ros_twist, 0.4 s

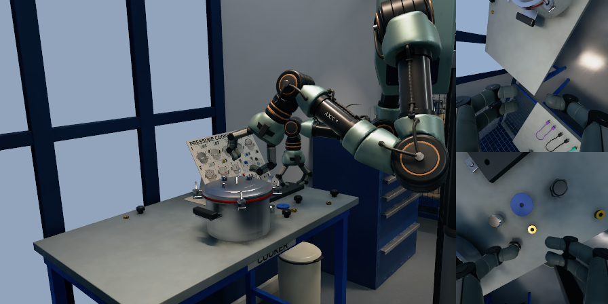R 419 -264 100, 0 0 -100, -81 -58 0, 35, tips 0 -27 130, 12 25 131, -12 25 131. L 433 282 317, 58 0 -81, -81 0 -58, 34, tips 0 26 129, 12 -25 130, -12 -25 131. Base. Camera 109 1216 556, 35 -91 -20, -93 -35 -4

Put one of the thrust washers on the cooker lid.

right_twist: {linear: {x: -0.010, y: -0.001, z: -0.110}, angular: {x: 0.00, y: 0.00, z: 0.00}}
right_gripper: {position: 0.035}
right_thumb: {thumb_x: 0.000, thumb_y: 0.000, thumb_z: 0.000}
right_index: {index_x: 0.000, index_y: 0.000, index_z: 0.000}
right_middle: {middle_x: 0.000, middle_y: 0.000, middle_z: 0.000}
left_twist: {linear: {x: 0.001, y: 0.002, z: -0.001}, angular: {x: 0.00, y: 0.00, z: 0.00}}
left_gripper: {position: 0.034}
left_thumb: {thumb_x: 0.000, thumb_y: 0.000, thumb_z: 0.000}
left_index: {index_x: 0.000, index_y: 0.000, index_z: 0.000}
left_middle: {middle_x: 0.000, middle_y: 0.000, middle_z: 0.000}
cmd_vel: {linear: {x: 0.000, y: 0.000}, angular: {z: 0.000}}
